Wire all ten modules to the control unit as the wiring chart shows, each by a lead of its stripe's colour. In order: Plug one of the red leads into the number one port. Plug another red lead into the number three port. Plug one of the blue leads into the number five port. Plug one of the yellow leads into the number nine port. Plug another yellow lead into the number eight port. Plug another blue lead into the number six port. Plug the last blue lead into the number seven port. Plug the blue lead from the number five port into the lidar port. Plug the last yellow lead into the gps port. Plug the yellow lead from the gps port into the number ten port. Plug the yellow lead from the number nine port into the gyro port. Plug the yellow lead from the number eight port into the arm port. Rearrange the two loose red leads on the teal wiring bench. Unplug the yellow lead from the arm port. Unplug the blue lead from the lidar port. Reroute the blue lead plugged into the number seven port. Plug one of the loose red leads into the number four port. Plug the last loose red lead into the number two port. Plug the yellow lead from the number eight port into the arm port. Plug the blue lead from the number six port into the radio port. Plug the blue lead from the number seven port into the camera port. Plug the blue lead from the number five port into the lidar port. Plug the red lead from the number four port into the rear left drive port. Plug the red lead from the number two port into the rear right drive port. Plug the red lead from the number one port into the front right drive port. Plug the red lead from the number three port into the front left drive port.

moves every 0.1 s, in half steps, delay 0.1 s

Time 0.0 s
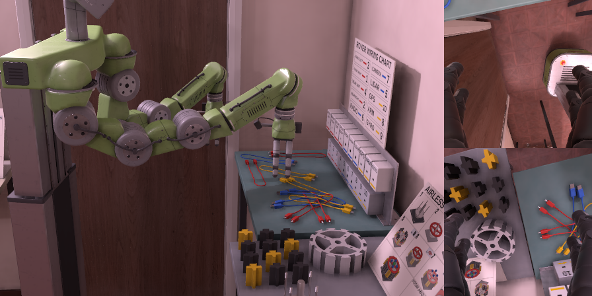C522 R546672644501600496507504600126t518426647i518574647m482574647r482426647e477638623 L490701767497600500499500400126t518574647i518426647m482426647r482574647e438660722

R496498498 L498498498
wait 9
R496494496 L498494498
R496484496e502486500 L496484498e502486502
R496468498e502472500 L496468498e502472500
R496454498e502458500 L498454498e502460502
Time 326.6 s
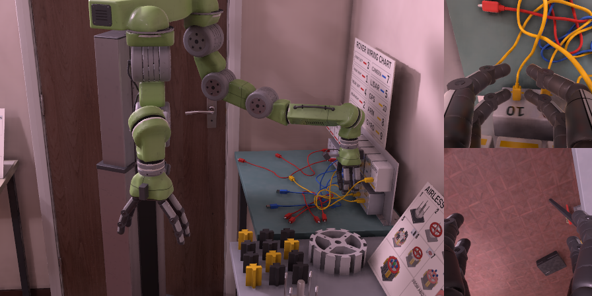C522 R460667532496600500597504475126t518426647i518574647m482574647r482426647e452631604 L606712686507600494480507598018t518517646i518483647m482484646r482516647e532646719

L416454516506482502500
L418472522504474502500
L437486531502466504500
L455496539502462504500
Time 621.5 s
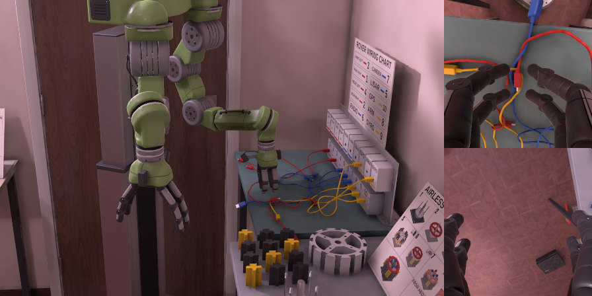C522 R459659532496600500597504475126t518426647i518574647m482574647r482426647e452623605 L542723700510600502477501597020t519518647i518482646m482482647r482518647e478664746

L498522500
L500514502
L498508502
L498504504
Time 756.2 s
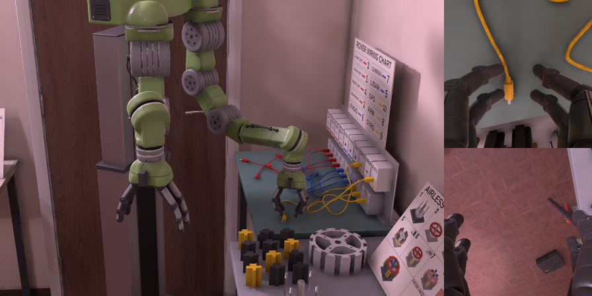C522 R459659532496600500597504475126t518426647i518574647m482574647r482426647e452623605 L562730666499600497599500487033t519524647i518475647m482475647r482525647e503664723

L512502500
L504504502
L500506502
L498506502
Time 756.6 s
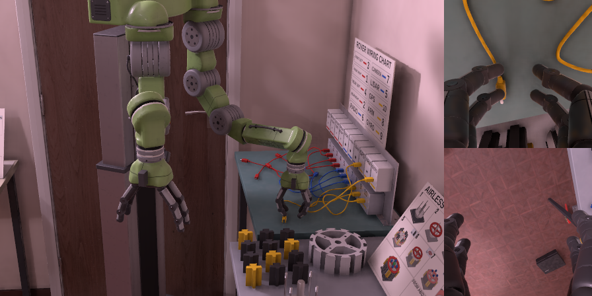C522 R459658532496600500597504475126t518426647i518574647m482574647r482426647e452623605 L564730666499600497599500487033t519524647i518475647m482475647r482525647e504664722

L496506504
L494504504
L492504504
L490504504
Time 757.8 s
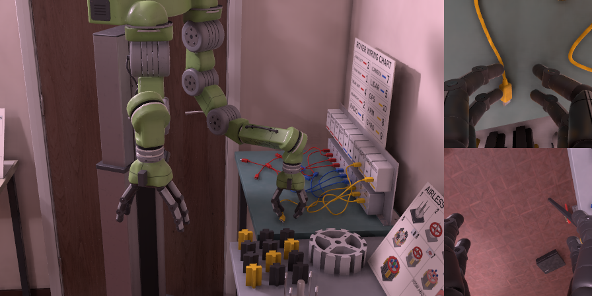C522 R459659532496600500597504475126t518426647i518574647m482574647r482426647e452623605 L560731666499600497599500487033t519524647i518475647m482472647r482525647e501665724

hold
L496498502t500495499i500504500m500501499r500496500
L490500504t500494499i500505500m500502499r500495500
L484500506500500502500t500494500i500505500r500495500
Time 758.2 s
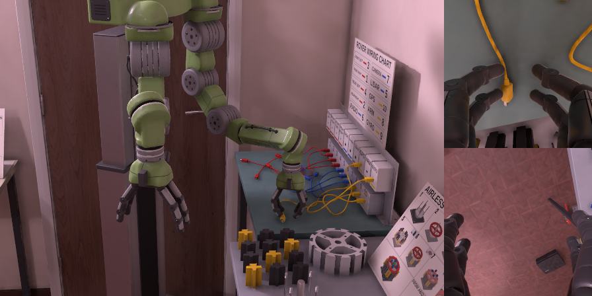C522 R459658532496600500597504475126t518426647i518574647m482574647r482426647e452623605 L560731667499600497599500487029t519522647i518477647m482473647r482523647e501665724

L486500504500500504500t500496500i500505500r500495500
L492500502502500508500t500496499i500507498m500508498r500493498
L496504504502500510500t500486494i500521491m500524492r500479491
L496504504502500510500t499500500i500501500m500504500r500499500
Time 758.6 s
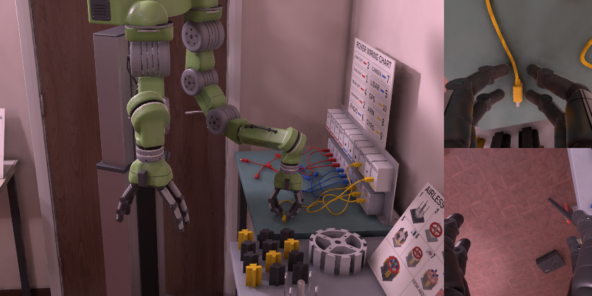C522 R459658532496600500597504475126t518426647i518574647m482574647r482426647e452623605 L557732667494600498599505487010t519513645i518488644m482482644r482512644e502664724

L494506504502500508500t500503502m500500502
L494506504502500508500m500495504r500510505
L494508504502500510500r500506503
L494506504502500508500t500501500r500502501
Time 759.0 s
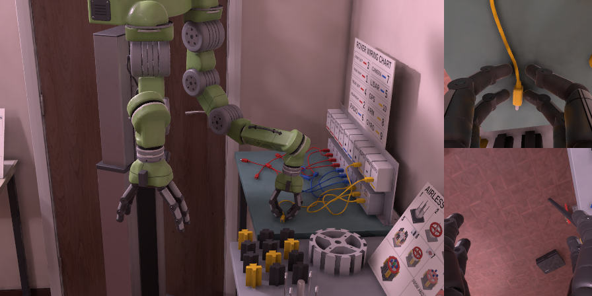C522 R459658532496600500597504475126t518426647i518574647m482574647r482426647e452623605 L556734668488599500598512487016t519516647i518484646m482482646r482516647e504663722

Lm500501500
L498500502500500502500
hold
Lr500500499
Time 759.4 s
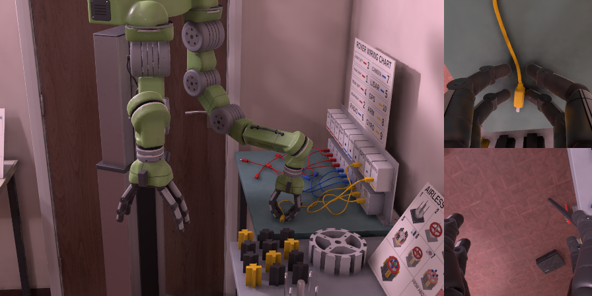C522 R459659532496600500597504475126t518426647i518574647m482574647r482426647e452623605 L555734668485599500598515487017t519517646i518484646m482483646r482517647e505663721

hold
L500496502498500498500
L500486502498500494500
L500478502498500492500
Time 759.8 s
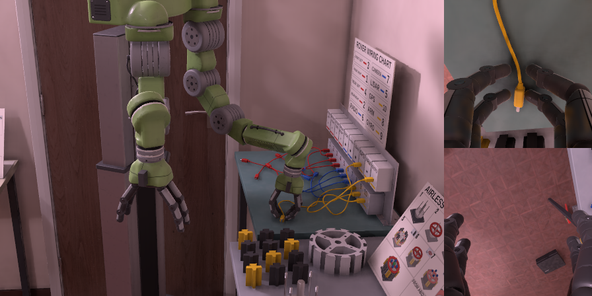C522 R459659532496600500597504475126t518426647i518574647m482574647r482426647e452623605 L555734668486599500598514487017t519517646i518484646m482483646r482517646e504663722

L500476502498500490500
L500480502498500492500
hold
hold
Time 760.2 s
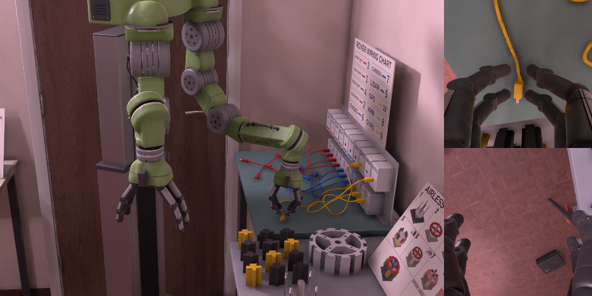C522 R459658532496600500597504475126t518426647i518574647m482574647r482426647e452623605 L556729668492600498599507487017t519517646i518484646m482483646r482517646e502663724

hold
hold
L504500502500502496500t500498500i500501500m500502500r500499500
L508502502498502492500t500495500i500504500m500505500r500496500
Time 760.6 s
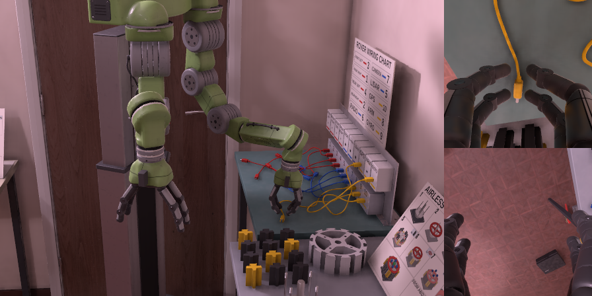C522 R460659532496600500597504475126t518426647i518574647m482574647r482426647e452623605 L557729667493600499599507486016t519516646i518484646m482483646r482517646e502663724

L512502504498504490500
L512500504498504492500t500495500i500504500m500505500
L506500502498502494500t500495500i500504500m500505500r500496500
Lt500495500i500504500m500505500
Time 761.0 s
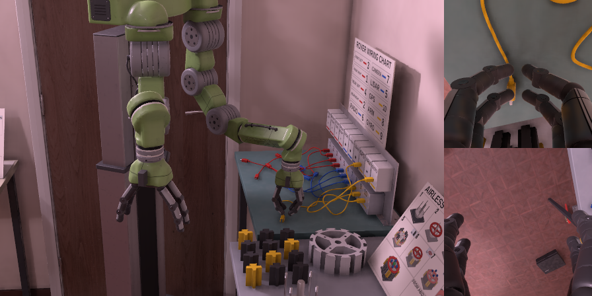C522 R459658532496600500597504475126t518426647i518574647m482574647r482426647e452623605 L559730667499600497599501484006t519510646i518488646m482489647r482513646e501664724

Lt500495500i500504500m500505500r500496500
Lt500496500i500505500m500505500r500496500
Li500505500m500504500r500496500
Li500505500r500496501
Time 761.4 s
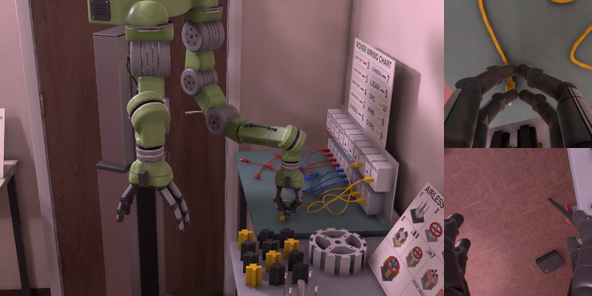C522 R459659532496600500597504475126t518426647i518574647m482574647r482426647e452623605 L559730667499600497599500484000t519506647i518492647m482494647r482509646e500664725

L498502502r500496501
L496504504t500491496i500512494m500512494r500490495
L496504504t500482491i500524486m500524486r500478487
L498504502t500475485i500534477m500534477r500468478
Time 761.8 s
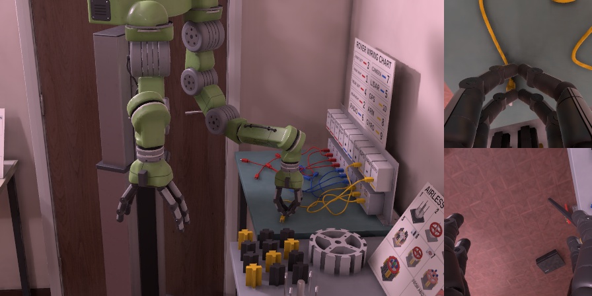C522 R459659532496600500597504475126t518426647i518574647m482574647r482426647e452623605 L559731668499600497599500484000t519505647i518494647m482496646r482506646e500665725

L498504502t500470479i500541468m500541468r500461470
L496502502m500540469r500461470
L492500504
L488498506
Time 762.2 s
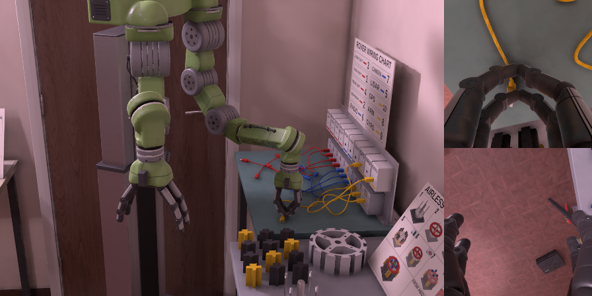C522 R459659532496600500597504475126t518426647i518574647m482574647r482426647e452623605 L558731667499600497599500484000t519503646i518494646m482497646r482506646e500665725

L486498506
L488498506
L488500506
L490500504
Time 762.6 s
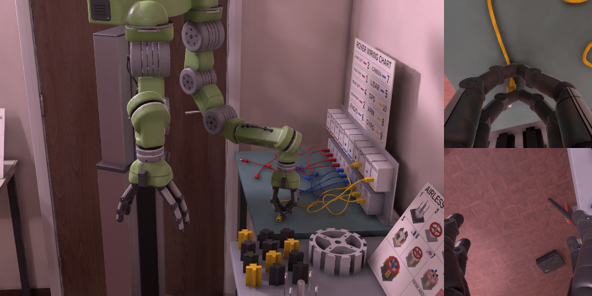C522 R459658532496600500597504475126t518426647i518574647m482574647r482426647e452623605 L556731668499600497599500484000t519503646i518494646m482497646r482506646e498665727

L490500504
hold
hold
hold
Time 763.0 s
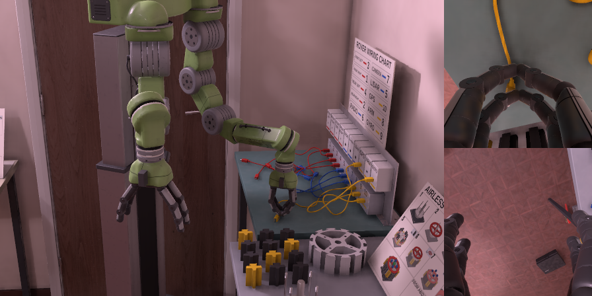C522 R459659532496600500597504475126t518426647i518574647m482574647r482426647e452623605 L554731669499600497599500484000t519503646i518494646m482497646r482506646e497666727

L500498502500500502500
L500496502500500506500t500476485i500535475m500533476r500466477
L500492502502500512500t500491493i500517489m500515490r500483490
L502488502504500516500t500506500i500498499m500495500r500502499
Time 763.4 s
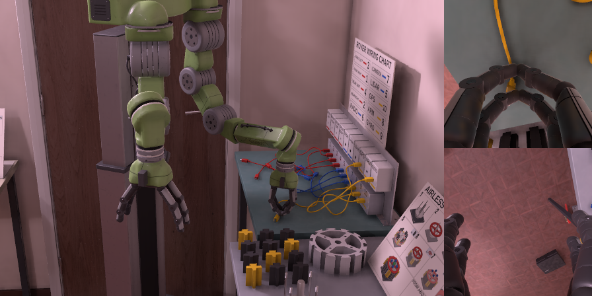C522 R459658532496600500597504475126t518426647i518574647m482574647r482426647e452623605 L554731669496600497599504484000t519503646i518494647m482497646r482506646e498665727

L506492500506504520500t500510501i500492501m500490501r500507501
L506498500508508524500i500492501r500507501
L506502498509510528500
L506504500509510528500
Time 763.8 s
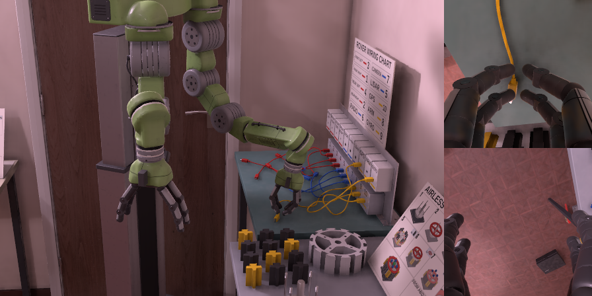C522 R459658532496600500597504475126t518426647i518574647m482574647r482426647e452623605 L554730669480598503596520481009t519513647i518488647m482488647r482512646e505661721

L506504500509510528500
L506504500510508526500
L504502500508508520500
L502502500506506516500
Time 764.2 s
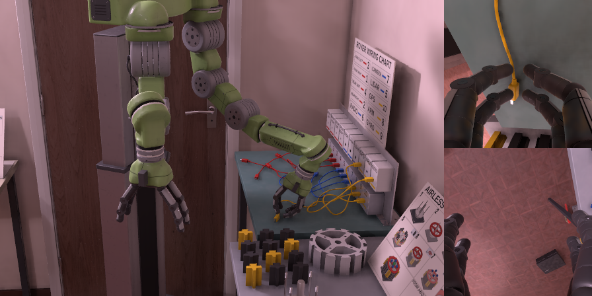C522 R460659532496600500597504475126t518426647i518574647m482574647r482426647e452623605 L554732668462592512589540477011t519514647i518486647m482487647r482514647e517655713

L500502502504504510500
L498502502
hold
Le502508498
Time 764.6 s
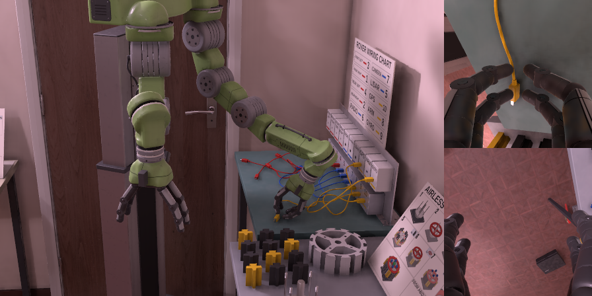C522 R459659532496600500597504475126t518426647i518574647m482574647r482426647e452623605 L553733668456589515586546476011t519514647i518486647m482487647r482514647e522652708

hold
hold
L498502502
L498506502
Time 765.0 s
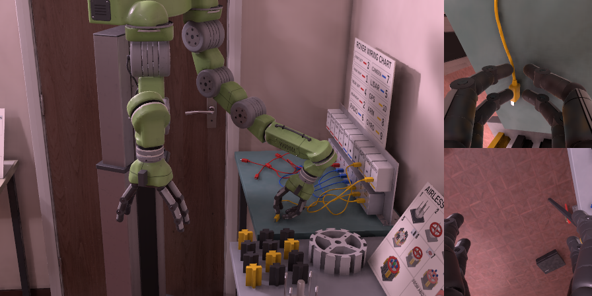C522 R459658532496600500597504475126t518426647i518574647m482574647r482426647e452623605 L553733668457589515586546476011t519514647i518486647m482487647r482514647e522652708

L498506502
L498504504
L494504506
L492504506500500502500
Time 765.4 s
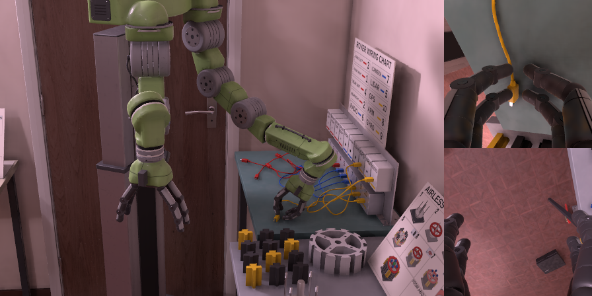C522 R459658532496600500597504475126t518426647i518574647m482574647r482426647e452623605 L553734668457589515586546476011t519514647i518486647m482486647r482514647e522652708

L490504506502500504500
L490504506502500504500
L488504508
L486502508
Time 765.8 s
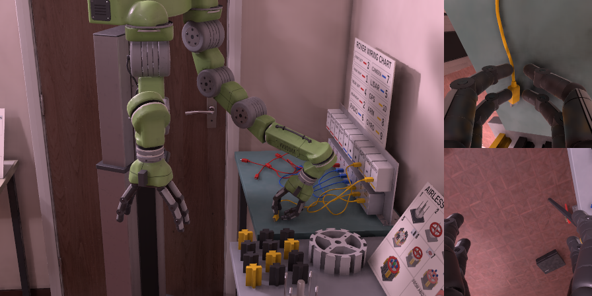C522 R459659532496600500597504475126t518426647i518574647m482574647r482426647e452623605 L552734669454588515584548476011t519514647i518486647m482485647r482514647e522652709

L486500508500500498500
L488500506498500496500m500502500
L490502506496500490500
L492502506494500482500
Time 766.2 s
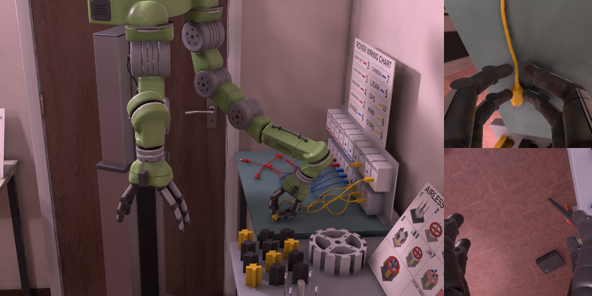C522 R459658532496600500597504475126t518426647i518574647m482574647r482426647e452623605 L550734670458590514586545476011t519514647i518486647m482486647r482514647e518655711

L492502506492500480500m500502499
L492502506492500480500
L494504506494500482500
L494504504494500484500
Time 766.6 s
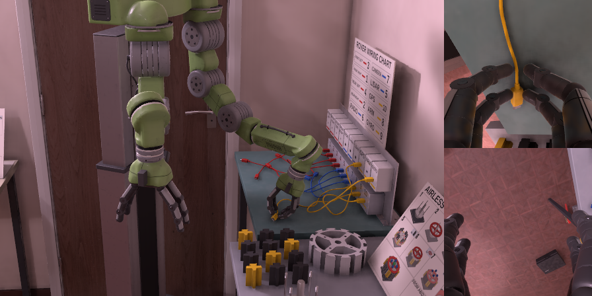C522 R459658532496600500597504475126t518426647i518574647m482574647r482426647e452623605 L550734670471595509592530474011t519514647i518486647m482486646r482514647e509660717

L496504504496500490500
Lm500502500
hold
hold
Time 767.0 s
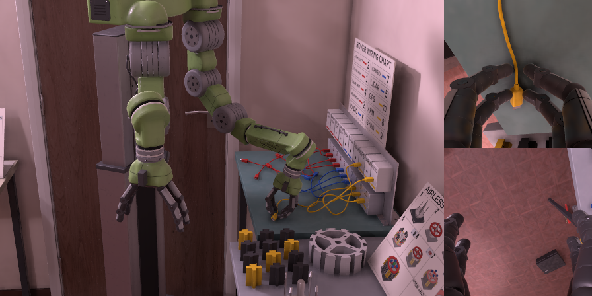C522 R459658532496600500597504475126t518426647i518574647m482574647r482426647e452623605 L550734670475597506593526473011t519514647i518486647m482485647r482514647e507661719

Lm500503500r500499500
hold
Lm500505499
hold
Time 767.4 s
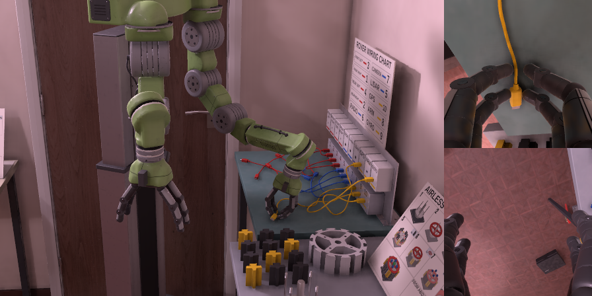C522 R459658532496600500597504475126t518426647i518574647m482574647r482426647e452623605 L550734670475597507593526473011t519514647i518486647m482484647r482514647e507661719

Lm500506498
L500502502500498494500
L498504502496498488500m500507498
L496504504494500486500
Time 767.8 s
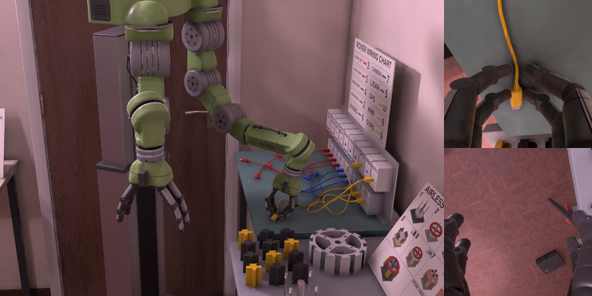C522 R459659532496600500597504475126t518426647i518574647m482574647r482426647e452623605 L550734669479598505594522473011t519513647i518486647m482485647r482514647e505662721

L496504504496500486500
L496502504498500490500
L498502504r500497499
hold
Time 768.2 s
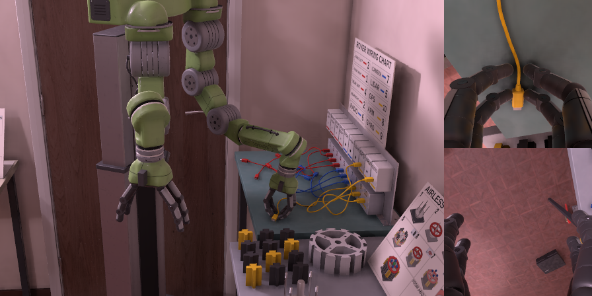C522 R459658532496600500597504475126t518426647i518574647m482574647r482426647e452623605 L550734670486599503595515472011t519514647i518486647m482487647r482515647e501664723

hold
L498502504498500496500t500502500i500499500m500504498r500498499
L496504504494500490500m500503498
L496504504494500486500t499503500
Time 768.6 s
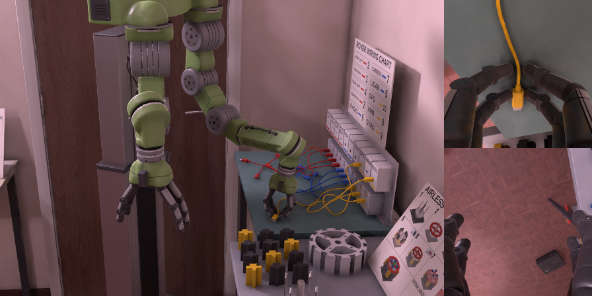C522 R460659532496600500597504475126t518426647i518574647m482574647r482426647e452623605 L550735669489599501595511472012t519514646i518486647m482486646r482515647e499665725

L496504504496500488500i500499500m500503499
L498502504498500492500
Lm500502499
hold
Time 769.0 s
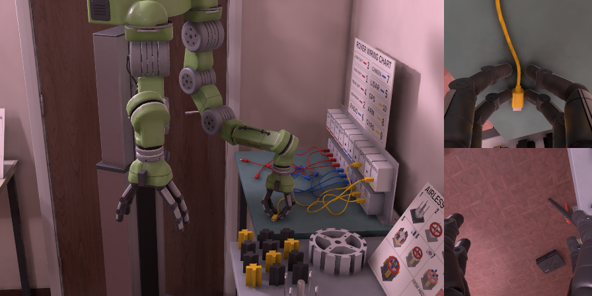C522 R459658532496600500597504475126t518426647i518574647m482574647r482426647e452623605 L550734670495600499596505472014t518515646i518485647m482486646r482515646e497666727

Lm500502500
Lm500502500
Lt501498500i500504500m500500501r500499500e498510502
L498502504498500496500t501496500i500505500m500499500r500501500
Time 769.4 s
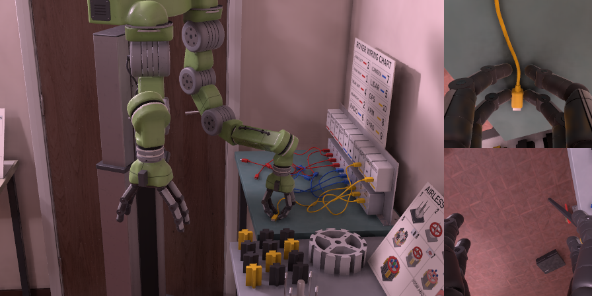C522 R459659532496600500597504475126t518426647i518574647m482574647r482426647e452623605 L550735670495600499596505472014t518515646i518485647m482485647r482515646e497666727

L498502504496500494500
Lt500499499i500503498m500505498r500497499
Lt500489494i500518490m500522490r500479491
L500500502t500479488i500532480m500536480r500465480
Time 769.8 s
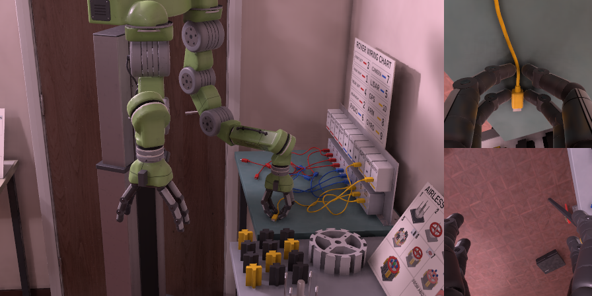C522 R459658532496600500597504475126t518426647i518574647m482574647r482426647e452623605 L550735670498600498596502472001t519510645i518493644m482486646r482514646e495668729

Lt500475485i500535476m500541473r500459473
Li500530479
Lm500540473
L498494502
L498488502
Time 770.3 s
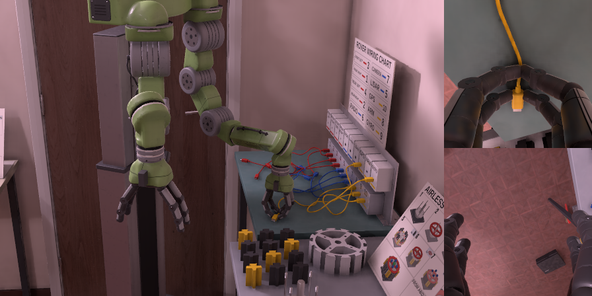C522 R459659532496600500597504475126t518426647i518574647m482574647r482426647e452623605 L551735670497600498596502472000t519507643i518498642m482488645r482513645e495668729

L500482502
L500478502
L500478504
L498482502
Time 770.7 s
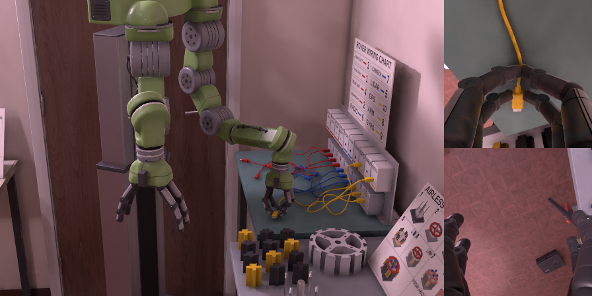C522 R459659532496600500597504475126t518426647i518574647m482574647r482426647e452623605 L551731670498600497596502472000t519507643i518498642m482488645r482513645e495667729

hold
hold
hold
hold
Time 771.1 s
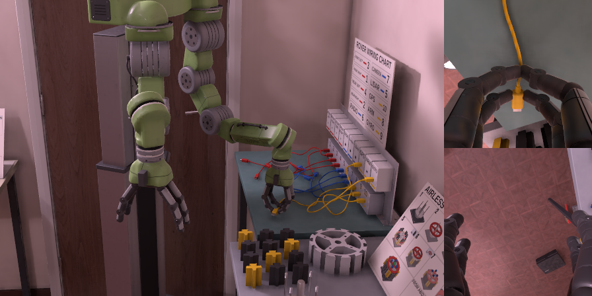C522 R459658532496600500597504475126t518426647i518574647m482574647r482426647e452623605 L551729670498600498596502472000t519507643i518498642m482488645r482513645e495666729

L500498502500498500500
L500496502500496500500
L502492502500492500500
L502488504500488500500
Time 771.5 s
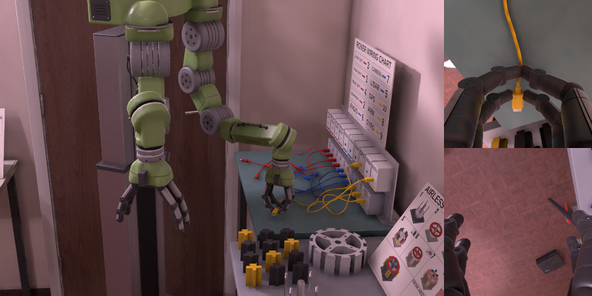C522 R459659532496600500597504475126t518426647i518574647m482574647r482426647e452623605 L551729670498600498597502474000t519507643i518498642m482488645r482513645e495666729

L504486504500484500500
L504484504500480500500
L506478506500476498500
L506474506500472498500
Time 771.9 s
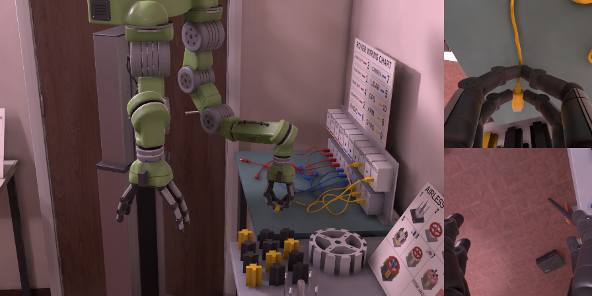C522 R459659532496600500597504475126t518426647i518574647m482574647r482426647e452623605 L553725671498600497599501489000t519507643i518498642m482488645r482513645e496665729

L508474506500468500500
L510472506500466500500
L510470506500464500500
L512470506500462500500
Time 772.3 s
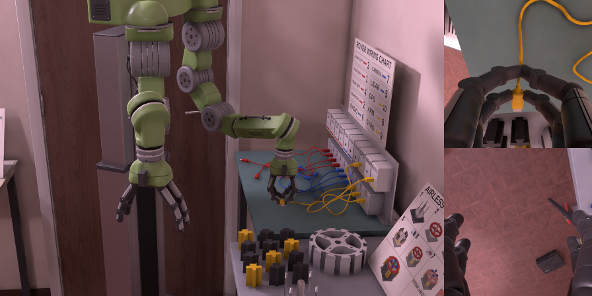C522 R459659532496600500597504475126t518426647i518574647m482574647r482426647e452623605 L555719672500600497599501514000t519507643i518498642m482488645r482513645e497662728

L512470506500462500500
L512472508502464500500
L514472508502464500500
L516474508500464500500
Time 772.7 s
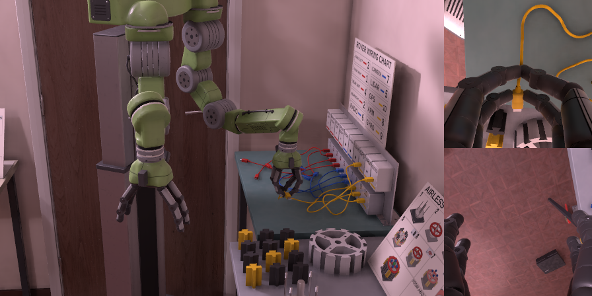C522 R459659532496600500597504475126t518426647i518574647m482574647r482426647e452623605 L559713675500600498591501540000t519507643i518498642m482488645r482513645e499659727

L518476506500462500500
L518478506500462500500
L522478506500464500500
L524480506500464500500
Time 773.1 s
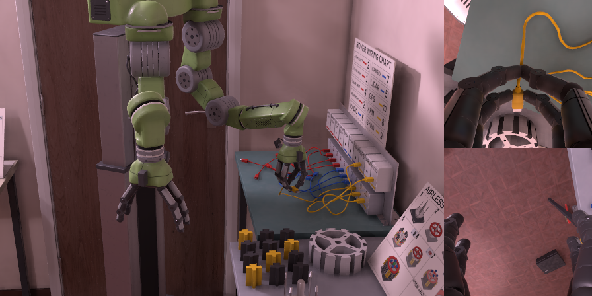C522 R459659532496600500597504475126t518426647i518574647m482574647r482426647e452623605 L563709677501600498577501564000t519507643i518498642m482488645r482513645e501656726

L524482506500462498500
L524482508500462498500r500459473
L524480508500464500500
L522480508500464500500
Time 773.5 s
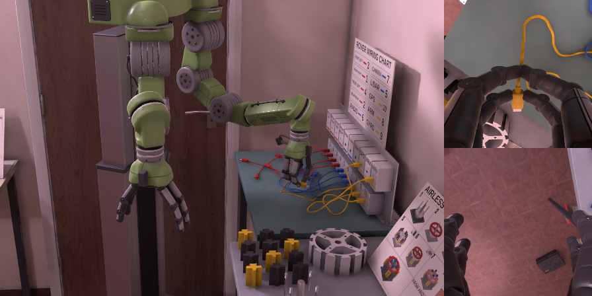C522 R459659532496600500597504475126t518426647i518574647m482574647r482426647e452623605 L568705679502600498557500582000t519507643i518498642m482488645r482513645e505653724

L522482506500464500500
L524482506500462500500
L526482508500462500500
L528482507500464498500
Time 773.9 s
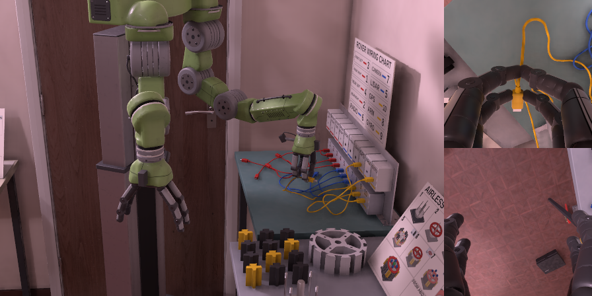C522 R459659532496600500597504475126t518426647i518574647m482574647r482426647e452623605 L573701681502600499532500595000t519507643i518498642m482488645r482513645e508649723

L536482509500464498500
L546484511500464500500
L564490513502464500500
L580494512504466500500
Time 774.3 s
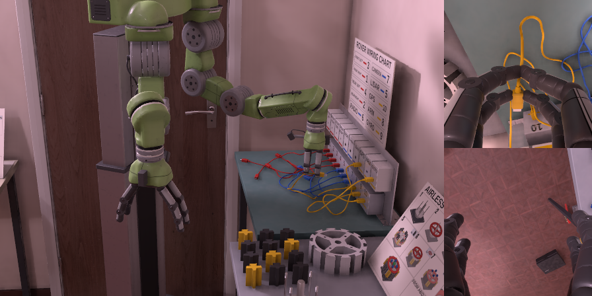C522 R459658532496600500597504475126t518426647i518574647m482574647r482426647e452623605 L582699683502600501505499600000t518507643i518498642m482488645r482513645e516644720

L584496512504472498500
L580498512502478498500
L564500511502484498500
L550498509502488498500
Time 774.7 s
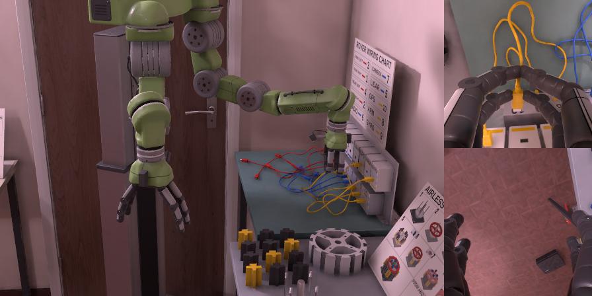C522 R460659532496600500597504475126t518426647i518574647m482574647r482426647e452623605 L598698686501600503488497599000t518507643i518498642m482488645r482513645e529639716

L536498509500490498500
L526498506500492498500
L518500506
L516498504500496498500
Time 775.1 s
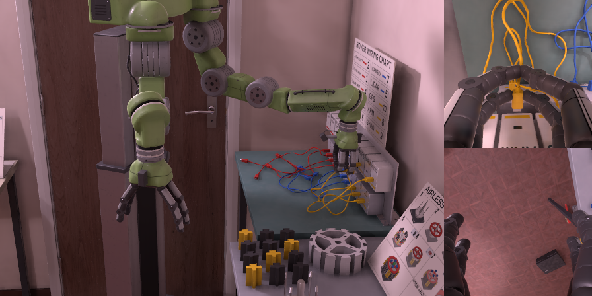C522 R459658532496600500597504475126t518426647i518574647m482574647r482426647e452623605 L604698687501600504482496598000t518507643i518498642m482488645r482513645e535636715

L514498504
L510500504500498500500
L506498504
hold
